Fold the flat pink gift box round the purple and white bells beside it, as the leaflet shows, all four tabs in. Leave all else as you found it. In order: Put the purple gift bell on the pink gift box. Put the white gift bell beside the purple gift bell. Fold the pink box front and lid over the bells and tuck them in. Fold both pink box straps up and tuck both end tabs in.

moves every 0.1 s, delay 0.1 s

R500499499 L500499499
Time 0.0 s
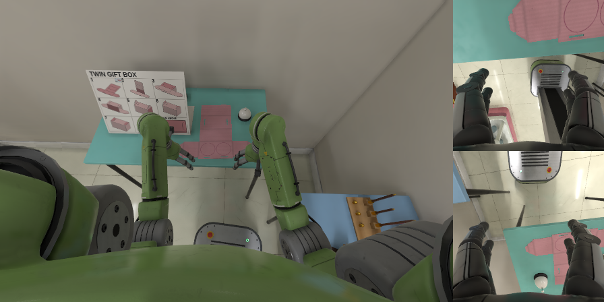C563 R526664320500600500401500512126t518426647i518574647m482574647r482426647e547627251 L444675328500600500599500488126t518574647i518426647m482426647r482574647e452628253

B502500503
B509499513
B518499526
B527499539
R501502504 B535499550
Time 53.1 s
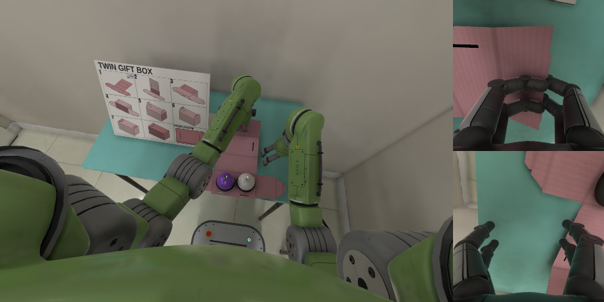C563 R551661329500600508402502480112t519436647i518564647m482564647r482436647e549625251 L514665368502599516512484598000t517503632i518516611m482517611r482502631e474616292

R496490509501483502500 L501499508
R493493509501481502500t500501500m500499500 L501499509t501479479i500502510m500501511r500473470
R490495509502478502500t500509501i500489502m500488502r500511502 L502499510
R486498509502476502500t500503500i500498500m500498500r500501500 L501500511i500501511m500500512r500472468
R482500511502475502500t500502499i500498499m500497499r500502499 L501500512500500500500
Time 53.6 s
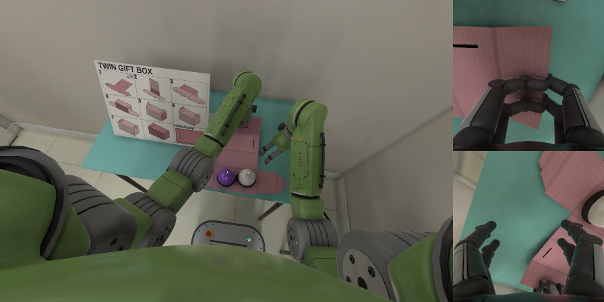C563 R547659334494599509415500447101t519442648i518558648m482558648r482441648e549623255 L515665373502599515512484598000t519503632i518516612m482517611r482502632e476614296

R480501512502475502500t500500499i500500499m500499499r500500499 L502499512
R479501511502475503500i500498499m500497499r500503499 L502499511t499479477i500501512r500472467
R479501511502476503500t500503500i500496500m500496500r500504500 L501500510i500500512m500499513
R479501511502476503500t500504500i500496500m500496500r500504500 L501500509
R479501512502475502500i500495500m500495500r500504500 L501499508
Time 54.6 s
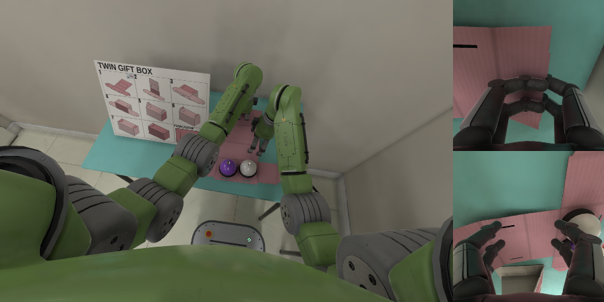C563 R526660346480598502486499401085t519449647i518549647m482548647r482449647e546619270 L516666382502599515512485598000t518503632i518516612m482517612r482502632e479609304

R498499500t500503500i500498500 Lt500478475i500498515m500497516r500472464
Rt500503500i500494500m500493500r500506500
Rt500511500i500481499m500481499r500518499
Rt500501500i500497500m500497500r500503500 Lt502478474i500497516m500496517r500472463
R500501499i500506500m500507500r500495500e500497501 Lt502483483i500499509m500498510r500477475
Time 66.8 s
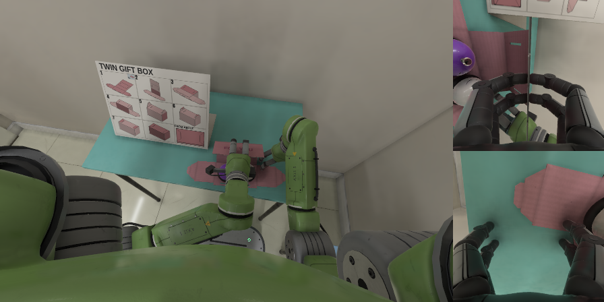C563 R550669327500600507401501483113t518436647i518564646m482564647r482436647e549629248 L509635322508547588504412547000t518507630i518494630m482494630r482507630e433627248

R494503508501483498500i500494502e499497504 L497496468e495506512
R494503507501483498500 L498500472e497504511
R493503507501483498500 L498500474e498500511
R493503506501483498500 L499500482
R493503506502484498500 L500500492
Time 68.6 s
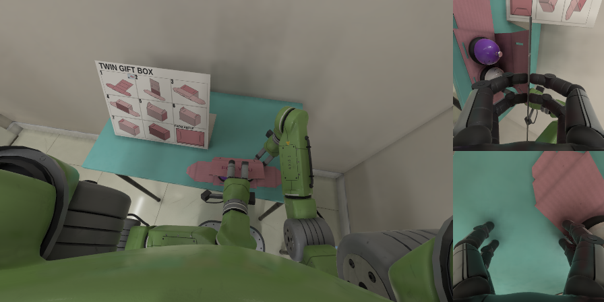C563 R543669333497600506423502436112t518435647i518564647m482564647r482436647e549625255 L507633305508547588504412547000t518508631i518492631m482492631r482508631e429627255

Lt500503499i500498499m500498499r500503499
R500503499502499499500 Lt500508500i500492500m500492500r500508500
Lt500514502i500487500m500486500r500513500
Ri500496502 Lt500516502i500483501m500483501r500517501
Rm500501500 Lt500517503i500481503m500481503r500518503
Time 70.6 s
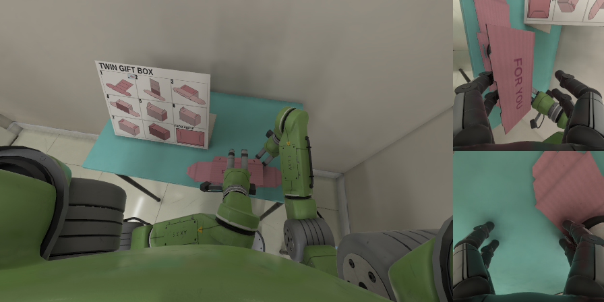C563 R543669334497600507423502436112t518436647i518564646m482564647r482436647e549626255 L506635306505573569506431572089t518553647i518448647m482448647r482553647e437625250

L501506511484500501500t500504500i500496500m500495500r500504500
L501507509485500501500
Ri500496502 L501509504487500501500t500504500i500496500m500497500r500504500
R500503499 L500509500490500501500m500498500
Ri500496502
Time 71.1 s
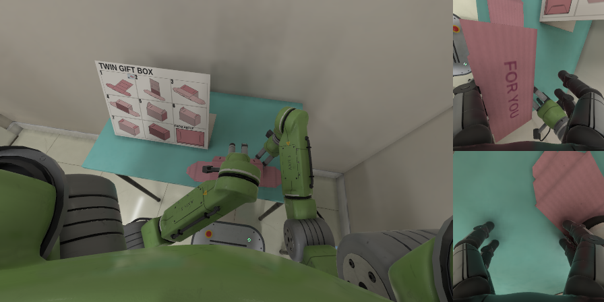C563 R543669333497600507423502436113t518436647i518564646m482564647r482436647e549626255 L507639310504588548507452588100t518558647i518442647m482442647r482558647e445622250

hold
hold
hold
R501504498500502497500 L499502491498500500500t500502500i500498500m500498500r500502500
R501504498498504496500 L498505482496500500500i500497500m500497500
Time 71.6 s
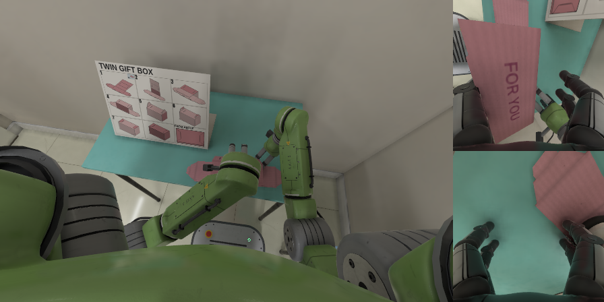C563 R543669333498600506423502437113t518436647i518564647m482565646r482436647e549625255 L507640309504590544507455589103t518560647i518441647m482441647r482559647e444621250

R501504498497505495500m500501500 L498507476494500501500t500506500i500494500m500493500r500506500
R501504498497505496500 L497509475493500501500t500502500i500498500m500497500r500502500
R501504498499503497500i500496501 L498510476491500501500t500506500i500494500m500494500r500507500
Rm500499500 L498511479489500501500t500505500i500494500m500494500r500506500
L499510485490500501500
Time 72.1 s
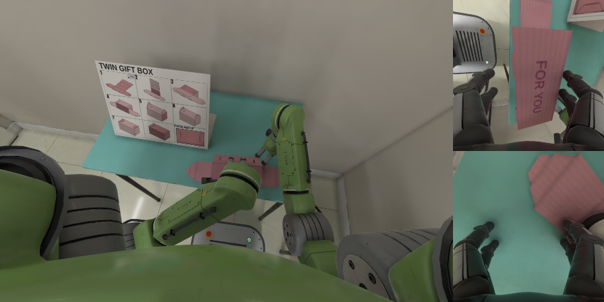C563 R544669333502600500419502441112t518436647i518564647m482565646r482436647e548624258 L506645297502595532507468594119t518568647i518433647m482432647r482568647e440617248

L500508492492500500500
L500507495493500500500
L500507497493500501500t500498500i500502500m500502500r500498500
L499507498492500501500t500493501i500506502m500506502r500493502e506499501
Ri500497500 L500506499492500501500t500491501i500510502m500509502r500490502e508500501
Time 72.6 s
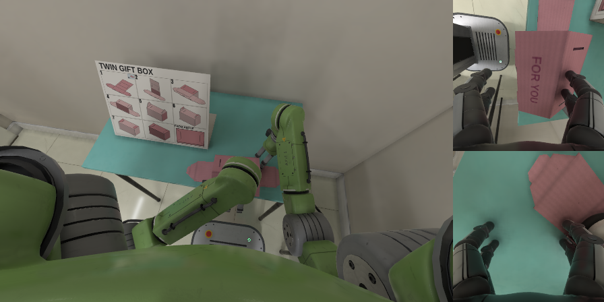C563 R544669333502600501419502441112t518436647i518564647m482564646r482436647e548624258 L505649293501598519508481598118t518567647i518433647m482432647r482567647e441615248

L500505500494500500500i500508502m500508502r500492502e506500501
Lt500496501i500507502m500507502r500493502e503500500
Lt500497501i500507501m500507501r500493501
Li500506501m500506501r500494501
Ri500497502 Lt500508498i500490497m500491497r500511497
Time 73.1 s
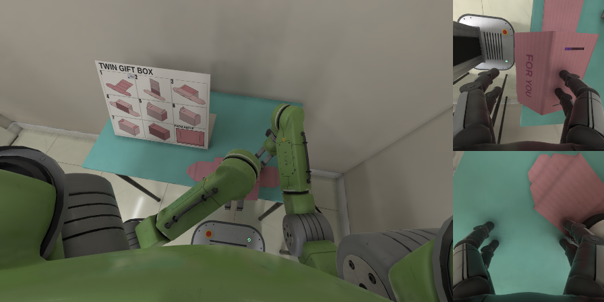C563 R544670333502600501419502441113t518435647i518564646m482564646r482436647e548624258 L505650293501599514508486599099t518559649i518444650m482443650r482557649e443616248

Lr500515496
Lr500516495
Lr500510496
Lt500501500r500501500
Lr500496502
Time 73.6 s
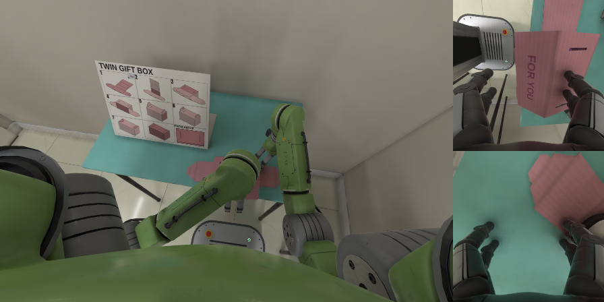C563 R544669333502600501419502441113t518435647i518564647m482564646r482436647e548624258 L505650293501599514508486599119t518567646i518433647m482433647r482573645e443616248

L500500501t500494500i500504500m500504500r500491502
L500501504499500500500t500494500
L500501506t500490500i500509500m500509500r500490500
L500501506499500500500i500504500m500504500r500495500
L501501506t500493500i500508500m500507500r500492500
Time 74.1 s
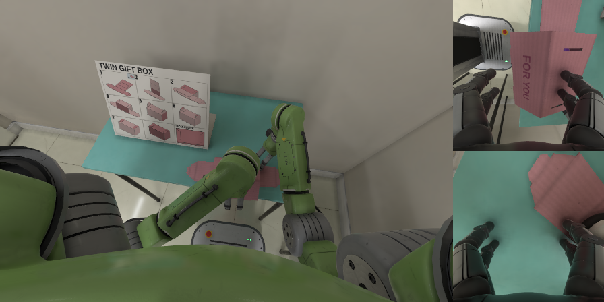C563 R544669333502600501419502441113t518435647i518564647m482564646r482436647e548624258 L505651295501599513508487599101t518558647i518440647m482441647r482560647e444616249

R500503499 L501501506501500500500t500494500i500504500m500504500r500495500
L501501506502501500500t500494500i500509500m500509500r500491500
L501502506502501500500t500494500i500510500m500511500r500489500
L501502506504500499500t500495500i500511499m500511499r500488498
L500504505508500499500t500495500i500505500m500504500r500495500
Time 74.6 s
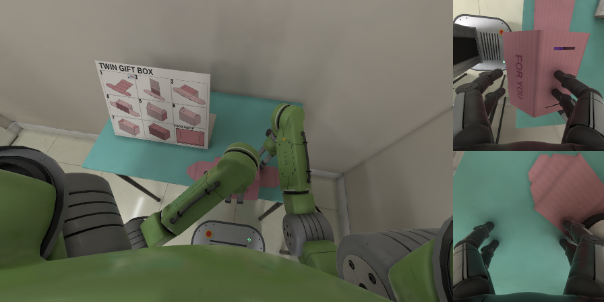C563 R544669333502600501419502441113t518435647i518564647m482564646r482436647e548624258 L506651299501599515508485598082t518549646i518451647m482452647r482549646e445617249

L500505503511500499500t500494498i500505497m500505497r500495498
L500505501511500499500t500501500i500508500m500508500r500490498
L500505500512500499500t500491500i500522496m500522496r500477495
L500506501515500499500t500480498i500531491m500531491r500469492
L500507502518500499500t500483498i500522493m500521493r500480495
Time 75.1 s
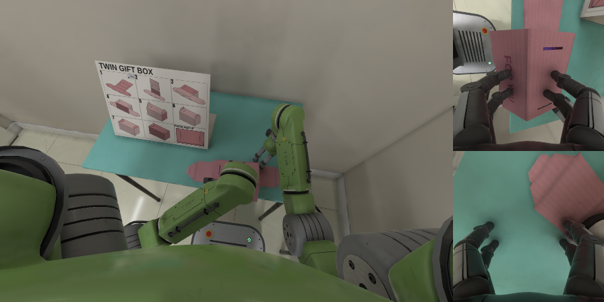C563 R544669333502600501419502441113t518435647i518564647m482564646r482436647e548624258 L506654300503593537508463593044t518535646i518475642m482475642r482524641e439624248

R500500500500500500500 L500499500499500500500t500507498i500483502m500483502r500520503
Li500473505r500533505
Lr500534503
Ri500500499 L500501499i500491500r500521499
Ri500500499 Li500498500r500502500
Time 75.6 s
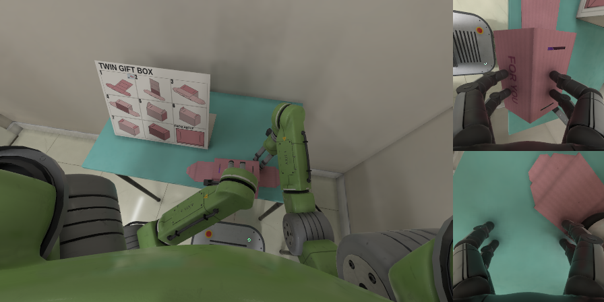C563 R544669333501600500419501441112t518435647i518563647m482564646r482436647e548624258 L506654300503593536508464593067t518542644i518458644m482460644r482550644e439624248

Lr500491500
R500501499501500499500 L500501500503500500500r500489500
R501502499502500498500i500500501 L500504502508500500500
R501503499i500500501 L500506502512500499500r500497500
Ri500500501 L500507503516499498500
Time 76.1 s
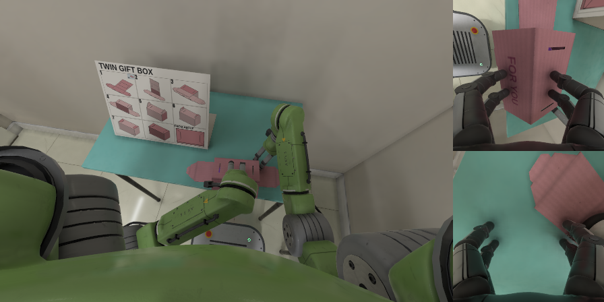C563 R544669333503600501419503442113t518435647i518564646m482564646r482436647e548624258 L506655301503590543508457590068t518542644i518458644m482459644r482543644e438625248

L500506504515500498500
L501505506512500499500
L501504508508500499500
L501503509506500500500
Ri500499501 L500501507504500500500
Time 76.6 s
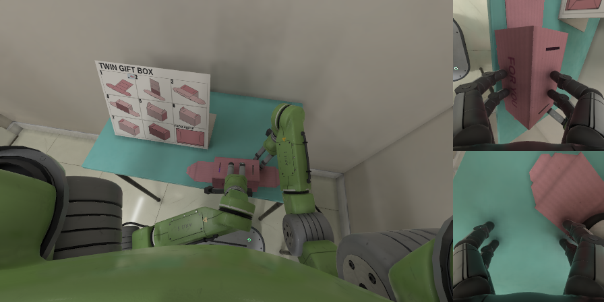C563 R544669333502600501419502442113t518436647i518564646m482564646r482436647e548624258 L506657306505579561506439579069t518542644i518458644m482458644r482543644e432629248

hold
Lm500499499
hold
hold
Ri500499501
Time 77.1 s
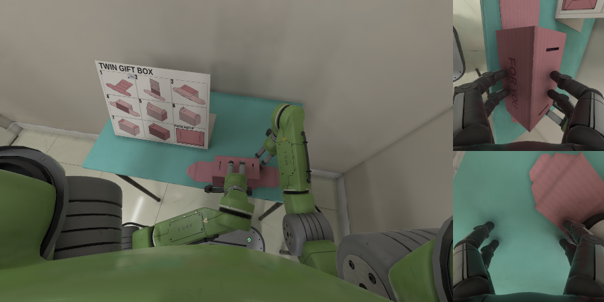C563 R544669333502600501419502442113t518436647i518564647m482564646r482436647e548624258 L506657306505578562506437578069t518542644i518458644m482458643r482543644e432629248

hold
L501501500m500500501
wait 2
L500500501501500500500m500501500r500499500
L500501503502500500500
L501502505503500500500
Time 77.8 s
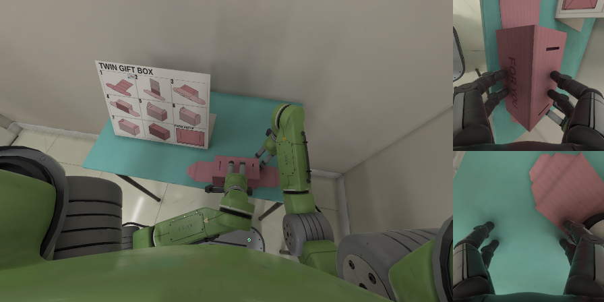C563 R544669333502600501419502442113t518436647i518564647m482564646r482436647e548624258 L507658307505578563506437577069t518542644i518457644m482457644r482543644e432629248

L501502505503500500500
L500502504t500499500
L500502503501500499500
hold
L500501500501500500500
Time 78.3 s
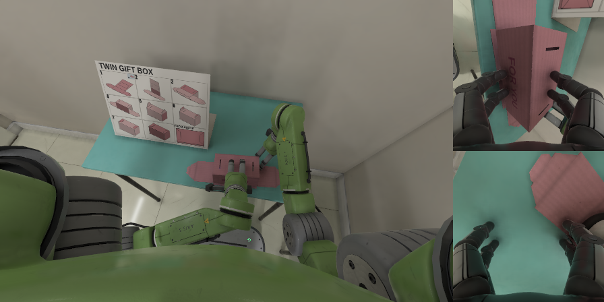C563 R544669333502600501419502442113t518436647i518564647m482564646r482436647e548624258 L507658309505575566506434575069t518542644i518457644m482458644r482542644e432630248

hold
Lr500499501
hold
R499504499502499499500 Lt500500501
R499504499503499499500
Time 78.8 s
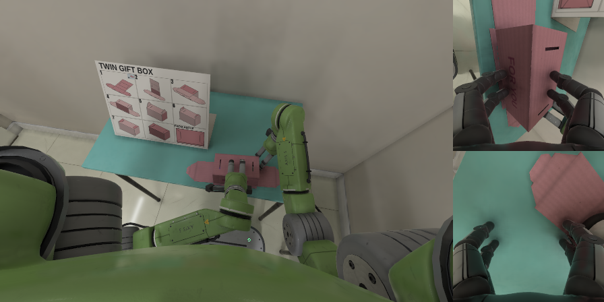C563 R544669333502600501419502442113t518436647i518564647m482564646r482436647e548624258 L507659309505575566506433574068t518542644i518457644m482458644r482542644e432630248

R499503499503498499500
R499504499503498500500
Ri500498501m500501500
hold
Lt500500499
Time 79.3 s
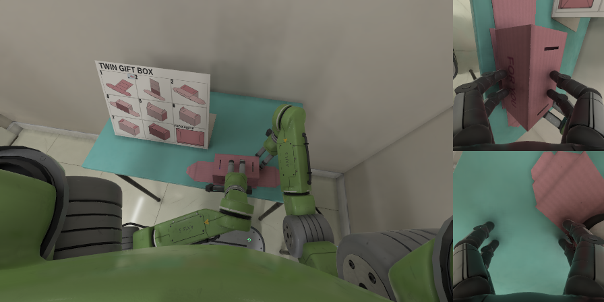C563 R544669334501600503420502439113t518436647i518565647m482563647r482436647e548625257 L507659309505575566506433574068t518542644i518457644m482458644r482541644e432630248

Lr500500499
Rm500502500
R499504498503499499500 L500500500501500500500r500501499
R499503499503498500500 L500501499503500500500r500501500
R499504499503497500500 L500501499504500500500
R499504499503498500500m500501499 L499501499503500499500
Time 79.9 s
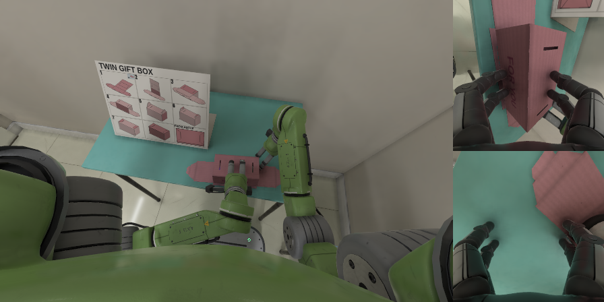C563 R543669334499600505422502438113t518436647i518565647m482564647r482436647e548625256 L507659309505572569506431572068t518542644i518457644m482458644r482542644e431630249

Ri500497501m500501499 L500501499502500499500
R500504498502499499500
hold
Ri500497501
R500504498i500496501m500502499
hold
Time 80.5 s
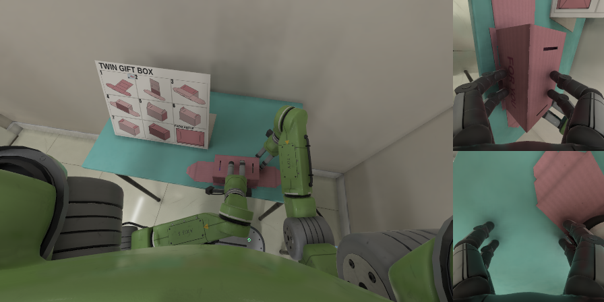C563 R543669334498600506423502437113t518436647i518565646m482563647r482436647e549625256 L507659309505571570505430571068t518542644i518457644m482458644r482542644e430630249

Rm500503499 L500501500
L500502500m500501500
Ri500496501 L500503500
L500503500
hold
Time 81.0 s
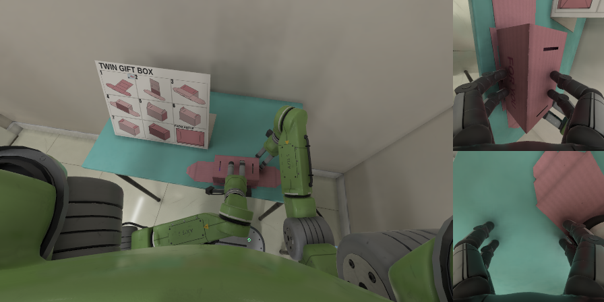C563 R543669334498600506423502437113t518435647i518565646m482564646r482436647e549625256 L507660309505571570505430571069t518542644i518457644m482458644r482543644e430630249

L500502500
Lt500499501r500499501
Ri500496502 Lr500498501
hold
R500503499i500495502 L500502500499500501500
R500501500 L500501499496500501500r500498500
R500498501 L499499499492500501500
R500495501 L499498498490500501500t500498500r500497500
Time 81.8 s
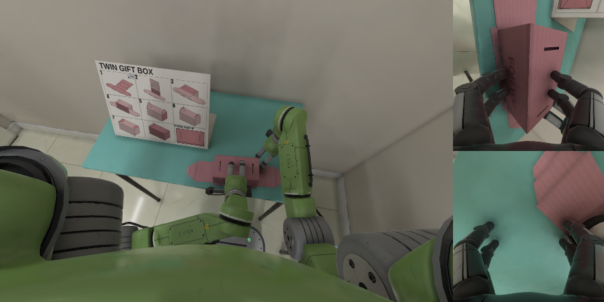C563 R543669334499600506423503437113t518435647i518564647m482564646r482436647e549625256 L507660308505573568505432573070t518543644i518457644m482458644r482543644e431630249

R502493502 L500496498491501501500m500499500
R514490503i500502500m500499501 L500491496494501501500
R525487504501498500500t500503500i500501499m500496501r500502500 L498485495497500500500r500496499
R528488502501495500500t500504501i500498500m500492502r500505501 L490476491r500499500
R523493498501491500500t500510501i500487501m500483502r500515502 L481471490499500500500t500499498i500502498m500502498r500499498e489493498
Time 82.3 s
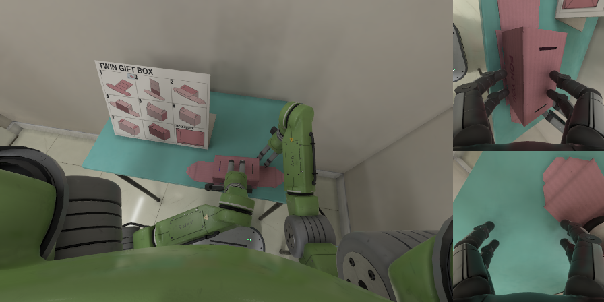C563 R548665335499600507423504436109t518436647i518561648m482565647r482437647e549624257 L506656307505580560507439579068t518541644i518457644m482458644r482541644e433628248

R517498491499485499500t500503499i500499499m500497499r500503499 L471474496495500501500t500497500i500507500m500507500r500496500e489498491
R513501486498480499500t500504499i500498499m500497499r500502499 L464482505490500502500t500499497i500502497m500502497r500500497e495500481
R510504484498477498500t500506499i500496499m500496499r500504499 L457491515485500502500t500497497i500501500m500501500r500500499e507498471
R509505483498476498500t500509500i500490499m500489500r500510499 L453497521482501502500t500494499i500508499m500508499r500492499
R508505483498476498500t500509500i500490500m500489498r500511500 L454502524481501502500t500500499i500500497m500500497r500500497
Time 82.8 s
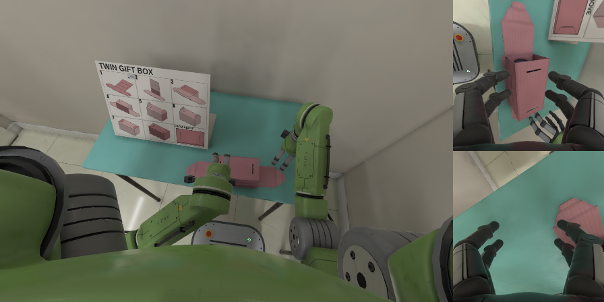C563 R558665330498600505448503415090t518447647i518553647m482552647r482447647e551621252 L489647308504588547508453588060t518538641i518461642m482462642r482538642e433627237

R508506483498477498500t500508499i500489494m500489493r500511494 L457506525481501503500t500499494i500502493m500501493r500498493
R508506484498477498500t500506498i500488489m500488487r500512488 L461511525483501503500i500499493m500499493
R507506485498478498500t500505496i500488486r500511486 L464517524486500502500t500498495i500502493m500502493r500498493
R504503490498486499500t500506492i500496493r500504493 L468522523487500502500
Rt500508490i500498495m500498496r500502495 L471525522488500502500t500499499i500502497m500502497r500498497
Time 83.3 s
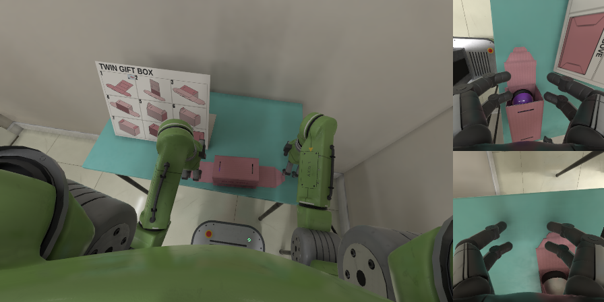C563 R561668322500600501486501401059t518459643i518533635m482534634r482467634e550620246 L468653320502598517511482598053t518535635i518466633m482466633r482534633e449624243

Rt500504494 L473527522488500502500t500498498
R500500500500500500500t500503496 L477527520490500502500t500497498i500503499m500503499r500497499
Rt500502496 L486517512494500502500t500496501i500508497m500508497r500492497
Rt500503498i500498499m500498499r500502499 L494507504t500501501i500499500m500499500r500501500
Rt500504501i500492497m500492497r500508498 Lt500501498i500497500
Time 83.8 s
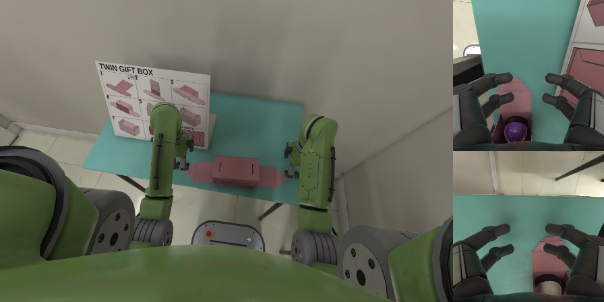C563 R562668322500600501488501401051t518466634i518533632m482532632r482468631e550619246 L457664328501600500512500599045t518532633i518470631m482470631r482530631e452624254

Rt500501499i500500499m500501500r500499500 Lt500501497i500496501m500496501r500504501
Rt500500498i500502501m500502501r500498501 Le499492499
Rm500504501r500496501 L501500500500500500500
B496499502
Ri500501500 L500499499 B484496507
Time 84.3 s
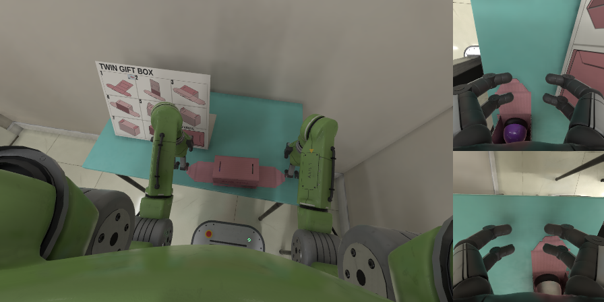C563 R562668322500600501488501401048t518468632i518532631m482532631r482468631e550619246 L457664328500600500512500599049t518532631i518468631m482468631r482532631e452623254

B470493513
B464492516
B469493514
B482496507
hold
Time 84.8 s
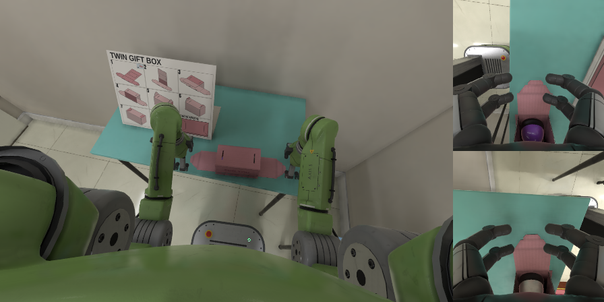C563 R562667323500600502488502401049t518468632i518532631m482532631r482468631e550620249 L457663329500600501512499599049t518532631i518468631m482468631r482532631e452624257

hold
hold
hold
hold
hold
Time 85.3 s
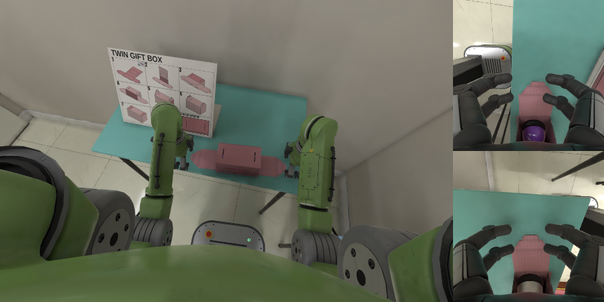C563 R562668321500600500488500401049t518468632i518532631m482532631r482468631e550619244 L457664327500600500512500599049t518532631i518468631m482468631r482532631e452623252

hold
hold
hold
hold
R500501500 L501505506
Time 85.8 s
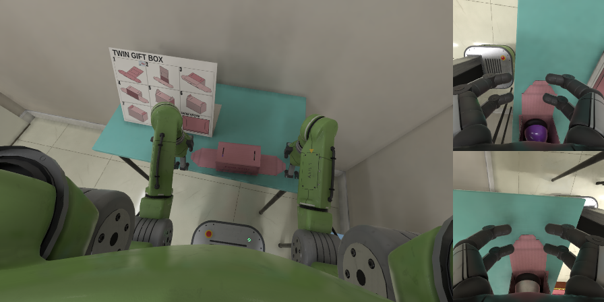C563 R562668322500600501488501401049t518468632i518532631m482532631r482468631e550619246 L457664328500600500512500599049t518532631i518468631m482468631r482532631e451623254

R500503500500500500500 L502511512
R500505500 L502514517
R500506501 L502515517
R500509501 L502515511
R500512500 L501514503
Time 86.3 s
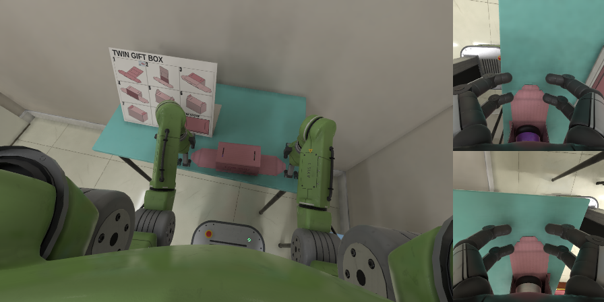C563 R562670323500600500488500401049t518468632i518532631m482532631r482468631e550621247 L458670335500600500512500599049t518533631i518468631m482468631r482532631e452627261

R500509499500500500500 L500510499
R500506498 L500505498
R500504499 L500503499
R500504499 L500503499
hold
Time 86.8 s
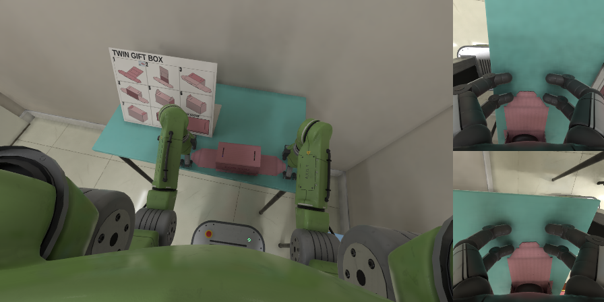C563 R562674323500600500488500401049t518468632i518532631m482532631r482468631e550622247 L458674335500600500512500599049t518532631i518468631m482468631r482532631e452628261

L500501499
Rt500502499i500497500m500497500r500503500 Lt500497500i500503500m500503500r500497500
Rt500508499i500491500m500492500r500508500 Lt500492500i500508500m500508500r500492500
Rt500511500i500488500m500488500r500512500 Lt500489500i500512500m500512500r500488500
Rt500511500i500488500m500488500r500512500 Lt500489499i500512500m500512500r500488500
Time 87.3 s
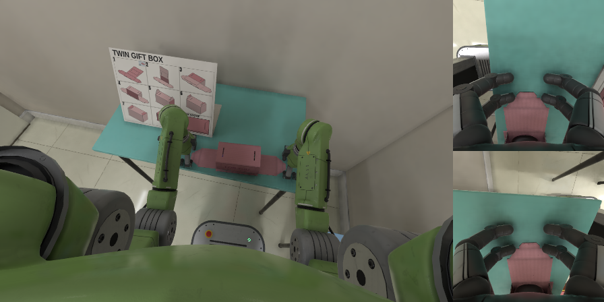C563 R562675323500600500488500401035t518475631i518526631m482526631r482474631e550622247 L458675336500600500512500599035t518525631i518474631m482475631r482525631e452629261

Rt500501499i500498499m500498499r500502499 L500501499t500499499i500502499m500502499r500498499
Rt500500499i500498498m500497498r500502498 Lt500501498i500501498m500502498r500498498
Rt500499499i500500498
Rt500502499i500497498m500496498r500505498 Lt500497499i500503498m500504498r500495498
Ri500498500
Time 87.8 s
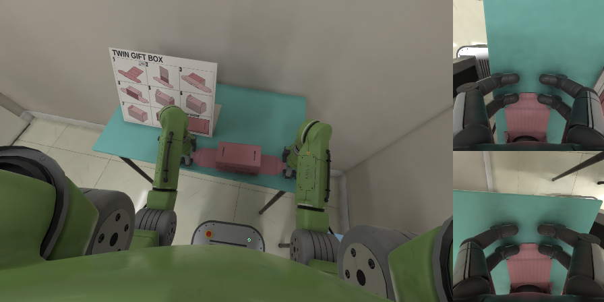C563 R562675323500600500488500401025t518479630i518520629m482523630r482477630e550622247 L458675335500600500512500599026t518522629i518480629m482477630r482523630e452629260

Ri500498500 Lt500498500i500502500
Rt500501500i500498500m500495499 Lt500499500i500502500m500506498r500495498
Rt500502500i500498499m500494498r500506498 Lt500499500i500502500r500494498
Ri500497499m500493498r500507498 Lt500498499i500503499m500507497r500493497
Rt500502499m500492497r500508497 Lm500508497r500492497
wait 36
R500499499 L500499499
R499496499 L500496499
